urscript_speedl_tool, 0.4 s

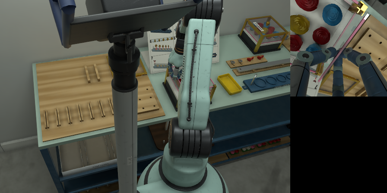R 200 883 902, -4 100 -4, -94 -5 -32, 0, tips 0 -13 145, 5 1 147, -5 1 147. Base. Camera 1030, 5 75 66, 100 -7 0

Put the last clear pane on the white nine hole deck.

speedl(in_tool([-0.001, 0.000, 0.025, 0.01, -0.03, 0.00]), a=5)
rq_move(253)
set_thumb([0.000, 0.000, 0.000])
set_index([0.000, 0.000, 0.000])
set_middle([0.000, 0.000, 0.000])
set_base([0.000, 0.000, 0.000])
